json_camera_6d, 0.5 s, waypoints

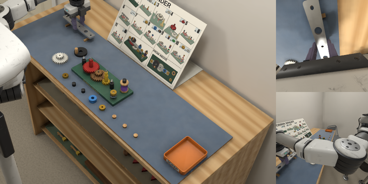R -272 -306 1919, -5 69 72, 73 -47 50, 31. Base. Camera 1235, 5 -69 -72
{"arm": {"position": [-0.272, -0.306, 1.919], "rotation": [-0.681, -0.552, 0.482, 0.731, -0.467, 0.498], "gripper": 0.031}, "base": [0.000, 0.000, 0.000]}

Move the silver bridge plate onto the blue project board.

{"arm": {"position": [-0.273, -0.295, 1.930], "rotation": [-0.681, -0.551, 0.481, 0.730, -0.468, 0.498], "gripper": 0.027}, "base": [0.000, 0.000, 0.000]}
